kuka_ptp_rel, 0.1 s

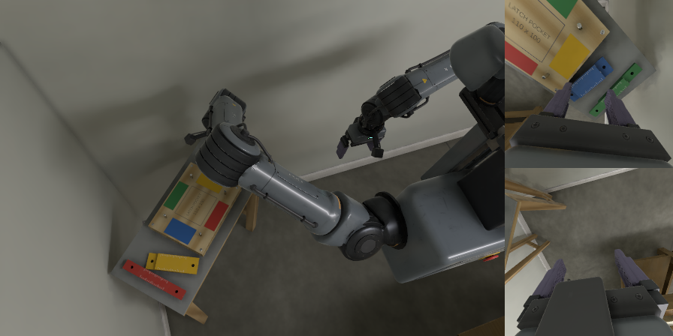R joints 110 1 -89 112 -84 19 -158, 314 64 195, 0 0 -100, 0 -100 0, 94. L joints -34 134 6 105 -46 25 29, 447 460 116, 0 0 -100, 97 -23 0, 62. Torso joints 480. Base. Camera -110 548 1132, 43 -15 -89, -28 -96 3

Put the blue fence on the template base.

L: PTP_REL {A1 -0.74, A2 0.52, A3 -0.14, A4 -0.01, A5 0.94, A6 -0.20, A7 -2.99}
